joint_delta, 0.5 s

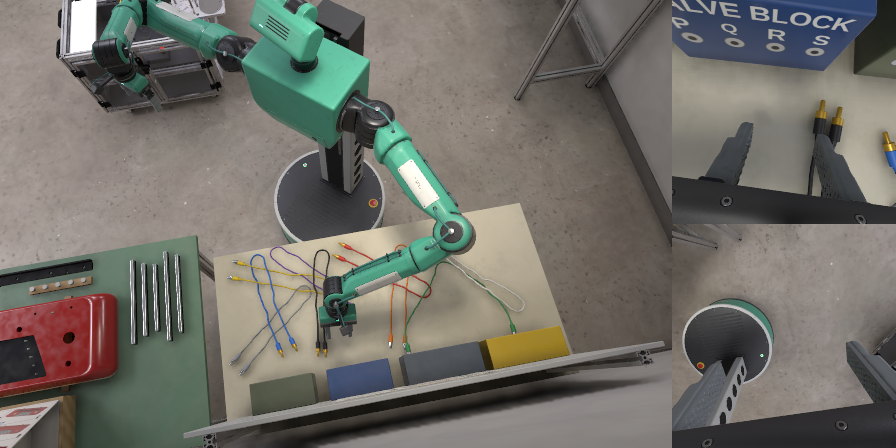R joints 47 90 -16 129 -69 114 -137, 347 -434 375, 0 0 -100, 0 -100 0, 110. L joints 98 65 -121 105 57 -63 91, 607 457 97, 37 28 -89, 61 -79 1, 56. Torso joints 676. Base. Camera 729 568 1546, -28 -21 -94, -53 85 -3

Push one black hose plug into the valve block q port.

R502498502499502503501500 L449420510448486525540500 T499
